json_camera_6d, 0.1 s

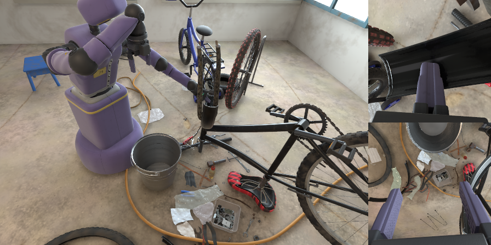R -165 -219 782, -3 73 68, 62 -52 59, 68. L 160 -142 1343, 65 47 60, -48 86 -17, 0. Camera 1158, 3 -73 -68
{"right": {"position": [-0.165, -0.219, 0.782], "rotation": [-0.787, -0.440, 0.432, 0.615, -0.523, 0.589], "gripper": 0.068}, "left": {"position": [0.160, -0.142, 1.343], "rotation": [0.595, 0.176, -0.784, -0.476, 0.863, -0.168], "gripper": 0.000}}

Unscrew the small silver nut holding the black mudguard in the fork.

{"right": {"position": [-0.165, -0.219, 0.782], "rotation": [-0.787, -0.440, 0.432, 0.616, -0.523, 0.589], "gripper": 0.068}, "left": {"position": [0.144, -0.154, 1.334], "rotation": [0.605, 0.177, -0.776, -0.504, 0.840, -0.201], "gripper": 0.000}}
